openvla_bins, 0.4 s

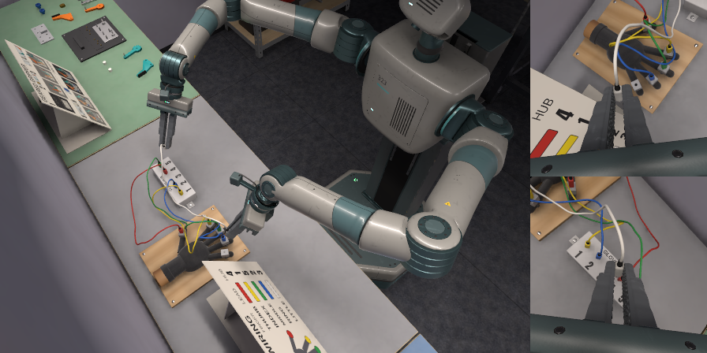R -323 -107 1288, -23 84 50, -95 -29 6, 11. L -91 150 1093, -47 52 71, 16 -74 65, 11. Camera 2032, -5 -53 -85

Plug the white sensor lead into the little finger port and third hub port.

121 168 171 80 145 151 0 111 155 183 151 76 129 0
